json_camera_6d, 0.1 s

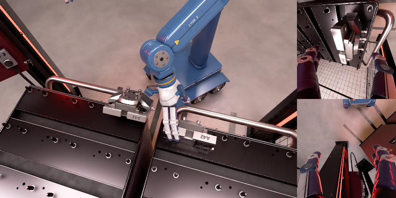R -412 -526 1001, 7 45 89, 48 77 -42, 126, tips 0 -75 146, 12 74 147, -12 74 147. L 104 62 660, 36 74 56, 40 -67 62, 126, tips 0 75 145, 12 -74 147, -12 -74 147. Camera 815, -6 -45 -89
{"right": {"position": [-0.412, -0.526, 1.001], "rotation": [0.873, -0.457, 0.168, 0.483, 0.766, -0.425], "gripper": 0.126, "thumb": [0.000, -0.075, 0.146], "index": [0.012, 0.074, 0.147], "middle": [-0.012, 0.074, 0.147]}, "left": {"position": [0.104, 0.062, 0.660], "rotation": [-0.840, -0.001, 0.542, 0.403, -0.669, 0.624], "gripper": 0.126, "thumb": [0.000, 0.075, 0.145], "index": [0.012, -0.074, 0.147], "middle": [-0.012, -0.074, 0.147]}}

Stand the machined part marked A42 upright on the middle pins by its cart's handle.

{"right": {"position": [-0.411, -0.526, 1.001], "rotation": [0.873, -0.457, 0.168, 0.483, 0.766, -0.424], "gripper": 0.126, "thumb": [0.000, -0.075, 0.146], "index": [0.012, 0.074, 0.147], "middle": [-0.012, 0.074, 0.147]}, "left": {"position": [0.099, 0.062, 0.664], "rotation": [-0.837, -0.011, 0.548, 0.418, -0.659, 0.625], "gripper": 0.126, "thumb": [0.000, 0.075, 0.145], "index": [0.012, -0.074, 0.147], "middle": [-0.012, -0.074, 0.147]}}
